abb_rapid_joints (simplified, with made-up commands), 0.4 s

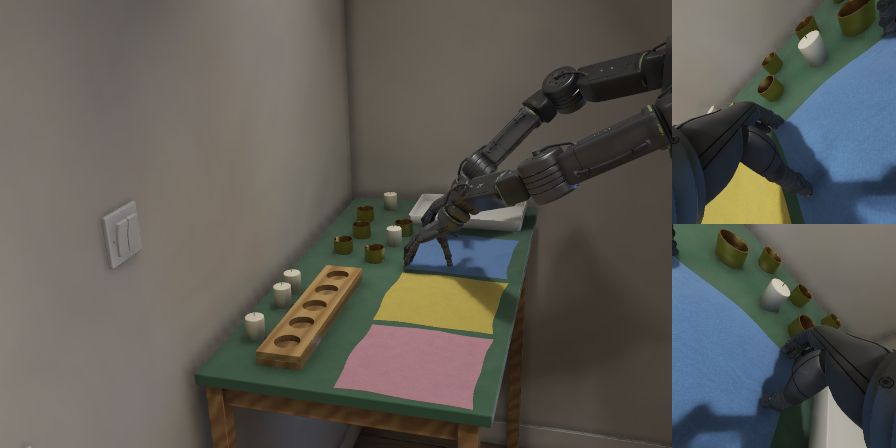R joints 75 30 -120 66 44 -29 78, 632 -212 18, 0 0 -100, 100 0 0, 62, tips 12 2 105, 18 77 106, 3 77 105, -11 77 102, -23 77 91. L joints 61 3 -94 51 31 -51 74, 623 -11 20, 0 0 -100, -100 0 0, 81, tips 13 10 103, 18 -88 105, 3 -90 105, -10 -90 102, -23 -86 87. Torso joints 865. Base. Camera 264 1646 749, 32 -88 -35, -95 -32 -5
T_ROB_R: MoveAbsJ [75.4,29.7,-120.3,65.6,44.2,-29.2,77.6], v10, fine, tool0;
T_ROB_R: g_MoveTo 62.4;
T_ROB_R: Set_thumb [12.2,1.7,104.7];
T_ROB_R: Set_index [18.0,76.6,105.8];
T_ROB_R: Set_middle [3.4,76.9,104.9];
T_ROB_R: Set_ring [-10.7,77.4,102.4];
T_ROB_R: Set_little [-22.9,77.0,91.0];
T_ROB_L: MoveAbsJ [61.4,3.3,-94.4,51.4,31.3,-50.6,73.9], v10, fine, tool0;
T_ROB_L: g_MoveTo 80.6;
T_ROB_L: Set_thumb [13.0,10.5,103.0];
T_ROB_L: Set_index [17.9,-87.8,104.7];
T_ROB_L: Set_middle [3.2,-89.8,105.3];
T_ROB_L: Set_ring [-10.4,-90.3,102.0];
T_ROB_L: Set_little [-23.2,-85.8,86.6];
Set_torso [864.7];
Set_base [0.0,0.0,0.0];

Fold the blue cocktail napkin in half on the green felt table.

T_ROB_R: MoveAbsJ [74.8,29.5,-120.1,65.0,43.2,-29.0,78.1], v10, fine, tool0;
T_ROB_R: g_MoveTo 63.0;
T_ROB_R: Set_thumb [12.3,1.7,104.7];
T_ROB_R: Set_index [18.4,77.4,105.8];
T_ROB_R: Set_middle [3.5,77.0,104.9];
T_ROB_R: Set_ring [-10.8,77.6,102.4];
T_ROB_R: Set_little [-23.7,78.0,90.4];
T_ROB_L: MoveAbsJ [61.0,3.0,-94.4,50.7,31.0,-50.2,73.9], v10, fine, tool0;
T_ROB_L: Set_thumb [13.1,9.9,103.7];
T_ROB_L: Set_index [18.3,-89.4,104.6];
T_ROB_L: Set_middle [3.4,-89.3,105.6];
T_ROB_L: Set_ring [-10.0,-89.8,102.2];
T_ROB_L: Set_little [-23.8,-85.3,86.8];
Set_base [0.2,0.0,0.0];
